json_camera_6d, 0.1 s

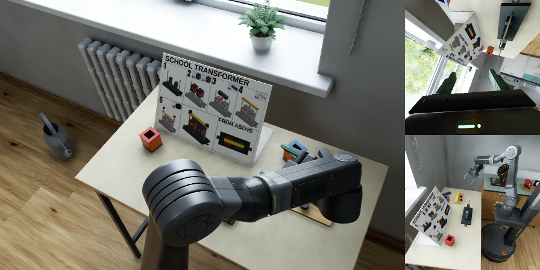R 186 69 969, -44 -30 85, -61 79 -4, 78. Base. Camera 1110, -10 -63 -77
{"arm": {"position": [0.186, 0.069, 0.969], "rotation": [0.659, 0.536, 0.527, -0.612, 0.790, -0.038], "gripper": 0.078}, "base": [0.000, 0.000, 0.000]}

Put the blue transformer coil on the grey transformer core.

{"arm": {"position": [0.195, 0.067, 0.985], "rotation": [0.759, 0.419, 0.498, -0.483, 0.876, 0.000], "gripper": 0.078}, "base": [0.000, 0.000, 0.000]}
